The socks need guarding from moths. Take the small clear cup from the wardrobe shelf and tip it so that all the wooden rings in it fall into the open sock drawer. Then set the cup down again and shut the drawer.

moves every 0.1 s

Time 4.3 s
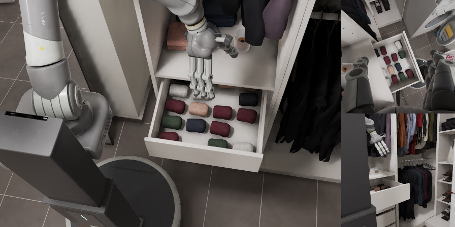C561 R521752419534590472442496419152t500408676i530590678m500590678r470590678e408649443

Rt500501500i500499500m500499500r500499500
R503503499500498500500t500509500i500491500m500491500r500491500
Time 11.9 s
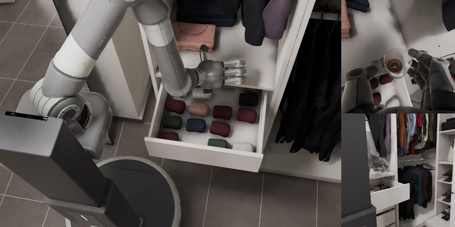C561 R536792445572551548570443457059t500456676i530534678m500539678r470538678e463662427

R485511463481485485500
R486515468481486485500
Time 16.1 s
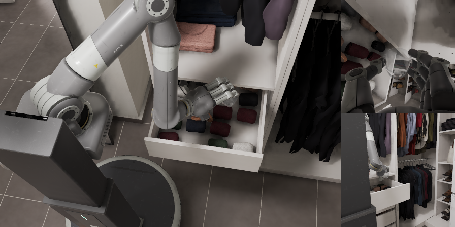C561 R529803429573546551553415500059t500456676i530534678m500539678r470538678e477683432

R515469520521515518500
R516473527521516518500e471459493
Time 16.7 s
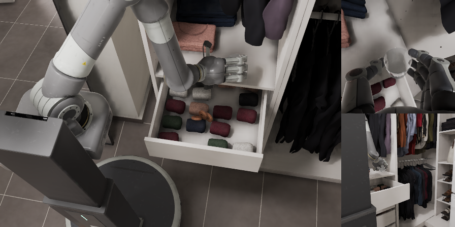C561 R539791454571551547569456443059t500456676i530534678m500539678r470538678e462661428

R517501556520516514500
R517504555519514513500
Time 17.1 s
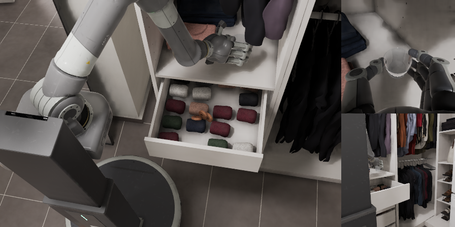C561 R546793478571554546560488421059t500456676i530534678m500539678r470538678e462664432

R511509534511509507500e505514512
R509510524507506505500
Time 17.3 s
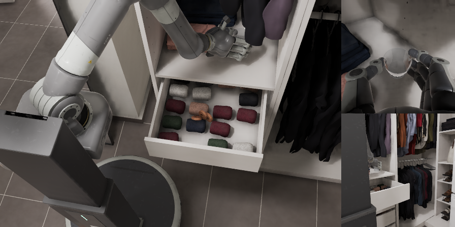C561 R548795484571554546555497417059t500456676i530534678m500539678r470538678e463667434

R507512513504503502500
R504513505
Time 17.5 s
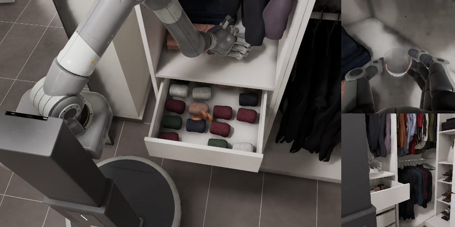C561 R549797487571554546554500416059t500456676i530534678m500539678r470538678e464670436

R502511501500500500500
R502507501t500507499i500495499m500496500r500496500
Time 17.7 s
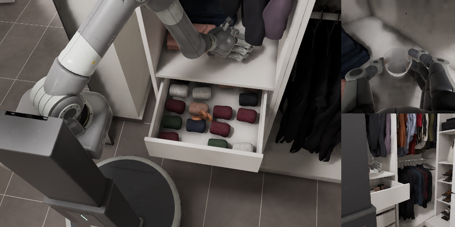C561 R550800487571554546554500416059t500456676i530534678m500539678r470538678e465672437

R502504500t500502500i500498500m500499500r500499500
Rt500499500i500501500m500501500r500501500
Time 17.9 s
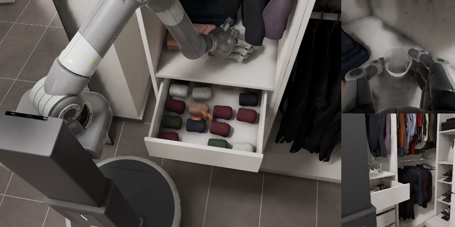C561 R550800487571554546554500416061t500456676i530534678m500540678r470538678e466673437

Rt500498500i500502500m500502500r500502500
Rt500497500i500504500m500504500r500504500
Rt500496500i500504500m500505500r500505500
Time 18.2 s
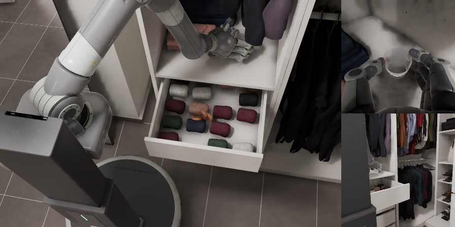C561 R550801487571554546554500416064t500454676i530536678m500541678r470540678e466673437

Rt500492500i500513500m500508500r500509500
Rt500495500
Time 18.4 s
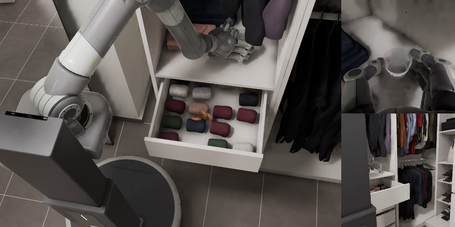C561 R550801487571554546554500416070t500451676i530540678m500545678r470544678e466673437

hold
hold
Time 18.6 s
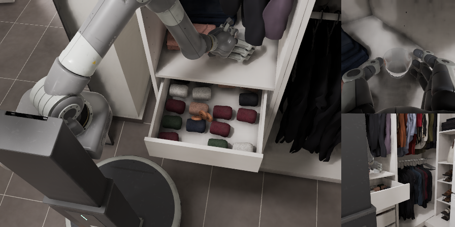C561 R550801487571554546554500416077t500449676i530548678m500549678r470548678e466673437

hold
Rr500501500
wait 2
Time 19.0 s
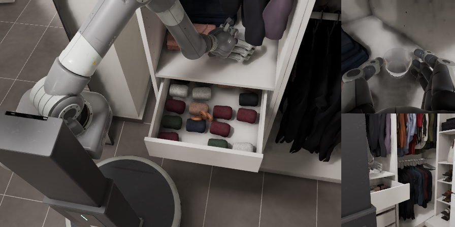C561 R550801487571554546554500416077t500449676i530549678m500549678r470549678e466673437

R494495497
R487491493
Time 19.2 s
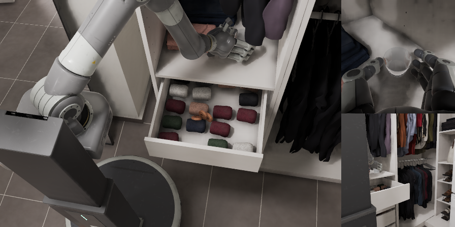C561 R548799486571554546554500416077t500449676i530549678m500549678r470549678e466672437

R481487488
R477486484
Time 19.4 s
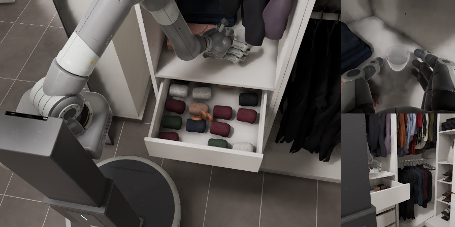C561 R545797484571554546554500416077t500449676i530549678m500549678r470549678e464668435

R476487475500498500500
R476492466500496501500
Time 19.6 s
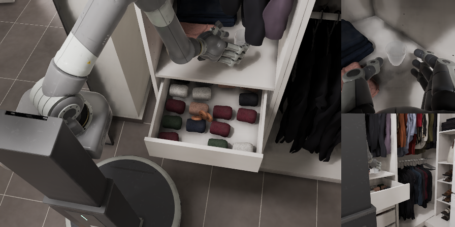C561 R539794477570554547556500417077t500449676i530549678m500549678r470549678e462664432

R477497457500495501500
R479501451499493501500e507490472
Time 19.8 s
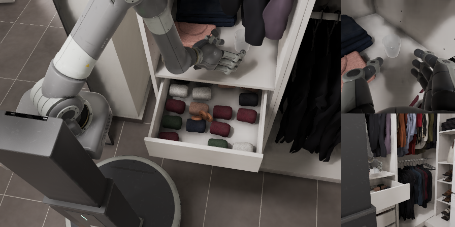C561 R534793467568555549559500419077t500448676i530549678m500549678r470549678e463660426

R480504448499492501500
R482505448500492502500
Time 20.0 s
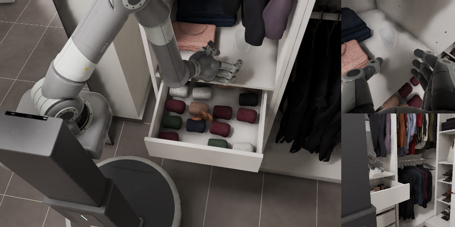C561 R530794455564556553564499423077t500448676i530549678m500549678r470549678e465659420

R483507447500492502500
R483508447499492502500
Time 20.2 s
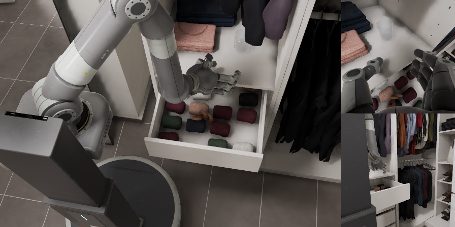C561 R527796443561557556568500427077t500448676i530549678m500549678r470549678e469659412

R483510447499492502500e517506469
R484511447499491501500e518509470
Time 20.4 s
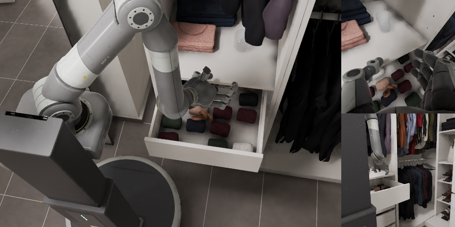C561 R523798432557558559572500431077t500448676i530549678m500549678r470549678e472660406

R484512447499491501500e518512468
R484512447499491502500e517514467
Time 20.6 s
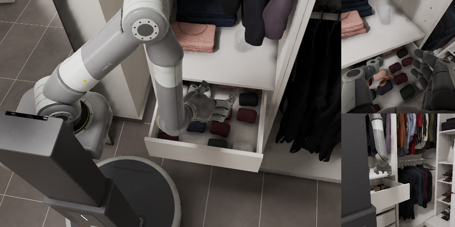C561 R520800420552559562577499436077t500448676i530549678m500549678r470549678e476662399

R484514448499491502500e517516468
R485516448499490502500e518520469
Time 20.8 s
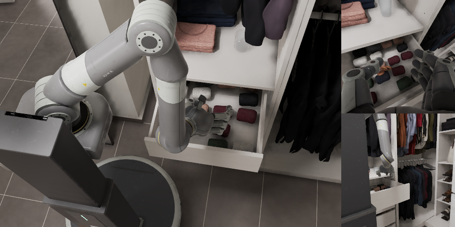C561 R516803409547560565581500441077t500448676i530549678m500549678r470549678e480665392

R484517448499490501500e518523469
R484518449498490501500
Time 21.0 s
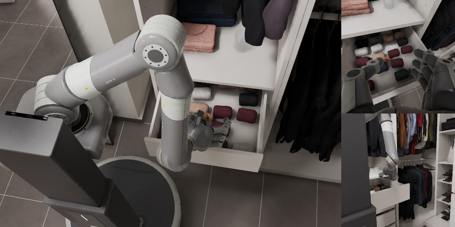C561 R514806401543560567584500446077t500448676i530549678m500549678r470549678e484670385

R484520451498490502500
R485523452498491502500
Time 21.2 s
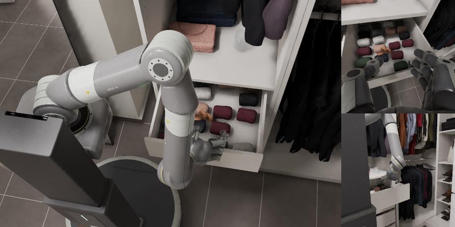C561 R511810390537562569588500453077t500448676i530549678m500549678r470549678e488676379

R486526454498491501500
R487529459499492501500e514537475
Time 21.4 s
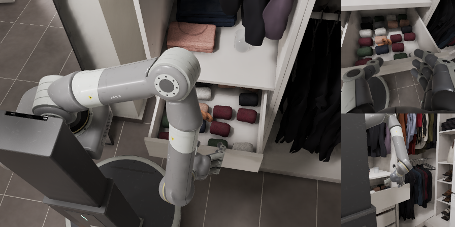C561 R508816379532563571591500459077t500448676i530549678m500549678r470549678e491683372

R490531469499494501500
R494531481499496500500
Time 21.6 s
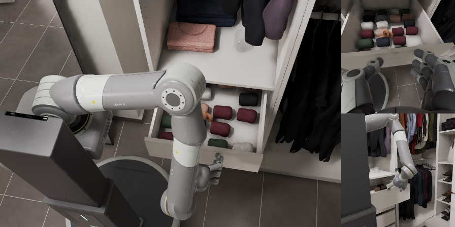C561 R505825371528563572593500464077t500448676i530549678m500549678r470549678e494692367

R498532493499498500500
R500531503
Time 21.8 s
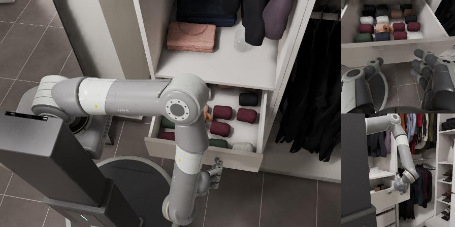C561 R505832370527563573594500465077t500448676i530549678m500549678r470549678e496698364

R502523510
R503514515
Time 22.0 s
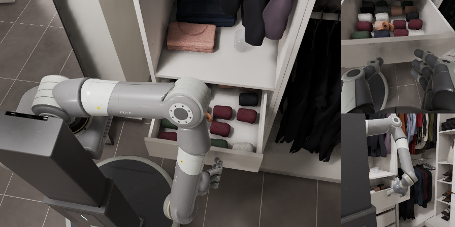C561 R505835372527563573594500465077t500448676i530549678m500549678r470549678e497703364

R505506520
R505501524
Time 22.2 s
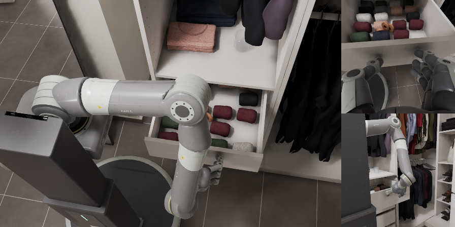C561 R506837377527564572594500465077t500448676i530549678m500549678r470549678e497704367

R507499531e503495523
R509500539i500501500e503494527
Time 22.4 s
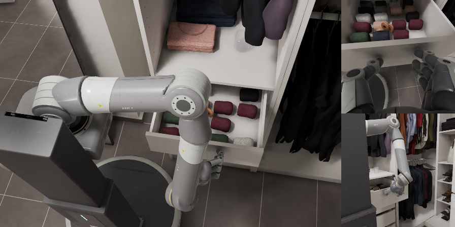C561 R508837384527564572593500464077t500448676i530549678m500549678r470549678e498703371

R511500546e503493532
R512499551
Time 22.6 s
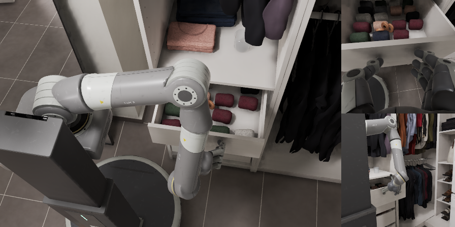C561 R509837391527564572593500464077t500448676i530549678m500549678r470549678e498701377

R512499554
R512499555
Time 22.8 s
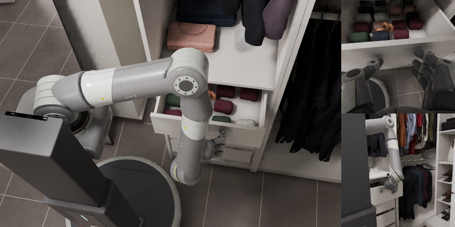C561 R512837405527564572593500464077t500448676i530550678m500549678r470549678e498699384

R512499555e497492536
R512500554e497495536
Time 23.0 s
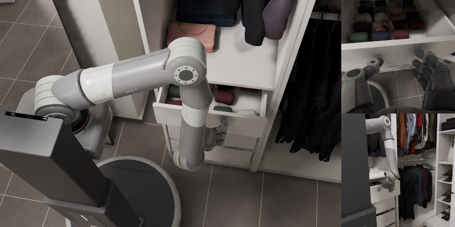C561 R513837413527564572593500464077t500448676i530550678m500549678r470549678e497698391

R511500550i500500501e496495531
R510499543e496496525
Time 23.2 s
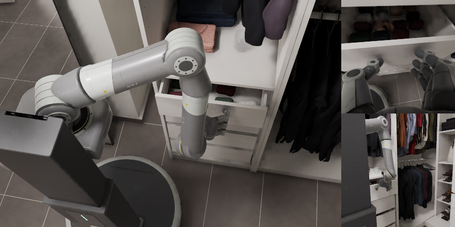C561 R516837427527564572593500464077t500448676i530551678m500549678r470549678e496697397

R508499534e496496521
R507499527
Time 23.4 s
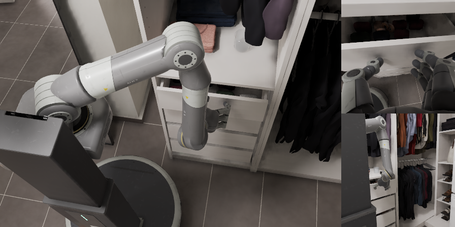C561 R517837432527564572593500464077t500448676i530551678m500549678r470549678e495696402

R505500521i500499500
R503500516
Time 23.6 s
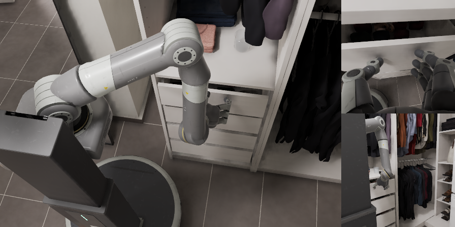C561 R518837438527564572594500465077t500448676i530550678m500549678r470549678e495696404

R502500512i500499500
R502500509
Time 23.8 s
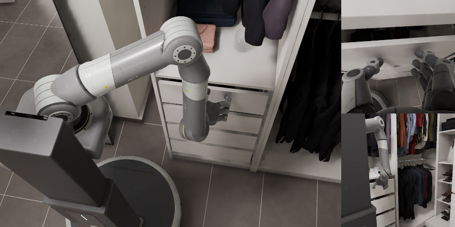C561 R519837440527564572594500465077t500448676i530550678m500549678r470549678e494696406

hold
R501499504
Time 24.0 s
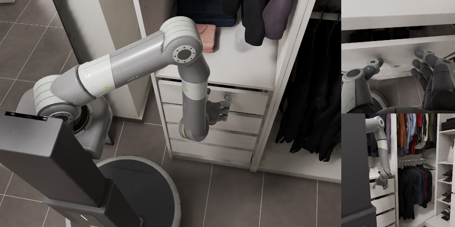C561 R519837440527564572593500464077t500448676i530549678m500549678r470549678e494696406

hold
hold
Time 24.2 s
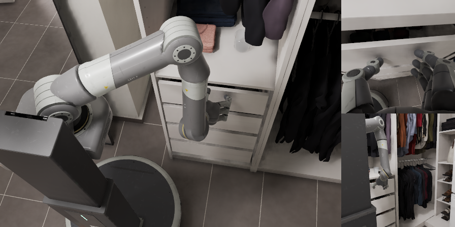C561 R519837440528564572593500464077t500448676i530549678m500549678r470549678e494696406

hold
hold
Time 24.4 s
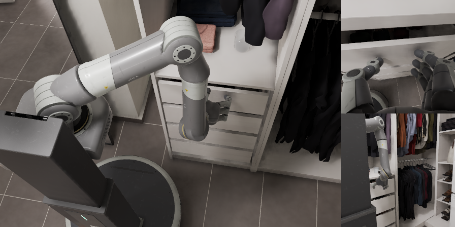C561 R519837440528564572593500464077t500448676i530549678m500549678r470549678e494696406

R499498496t500495500i500506500m500505500r500505500
R497497488t500487500i500516500m500514500r500513500
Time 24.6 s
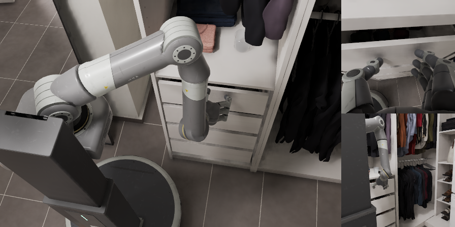C561 R518837439527564572593500464082t500447676i530552678m500551678r470552678e494695406

R494496476t500478500i500523499m500521500r500521500
R492493468t500477500i500520500m500524500r500525500e501496485
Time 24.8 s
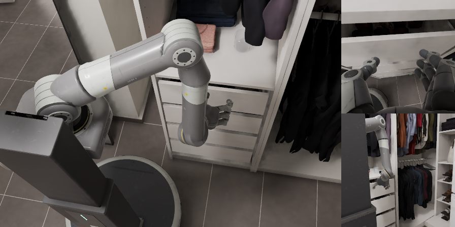C561 R517836433527564572594500465108t500434676i530567678m500565679r470565679e495695403

R492488463t500471499i500523500m500526499r500522500
R491484461t500476500i500516501m500516501r500517501
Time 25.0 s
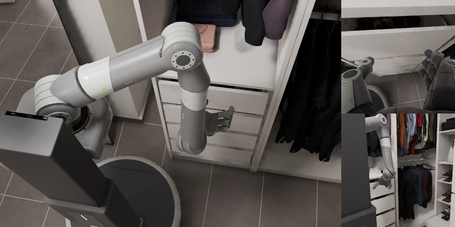C561 R516833425527564572594500465140t500418676i530581679m500582678r470580679e495693399

R492482465t500486500
R493484473t500495500i500507500m500506500r500508500
